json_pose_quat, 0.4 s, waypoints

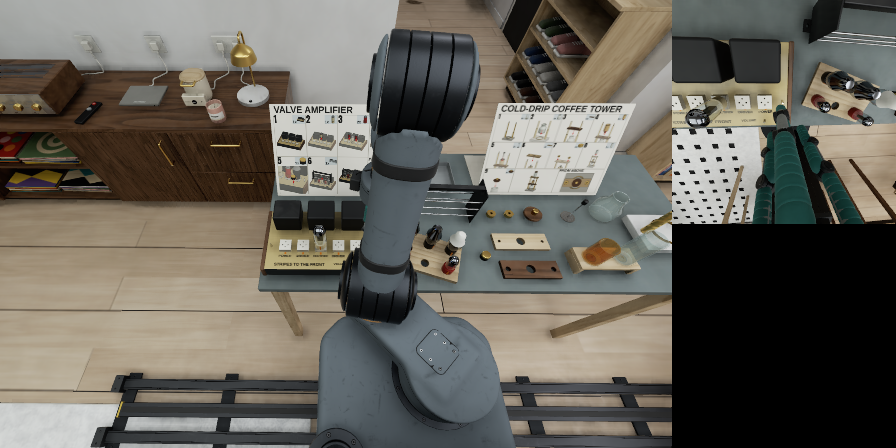R 412 73 179, 0 1 -100, 69 -73 -1, 42. Base. Camera 10 169 830, 53 1 -85, 1 -100 0
{"arm": {"position": [0.412, 0.073, 0.179], "rotation": [0.004, -0.929, -0.369, -0.002], "gripper": 0.042}, "base": [0.000, 0.000, 0.000]}

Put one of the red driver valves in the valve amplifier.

{"arm": {"position": [0.408, -0.008, 0.146], "rotation": [0.001, -0.909, -0.416, -0.002], "gripper": 0.045}}
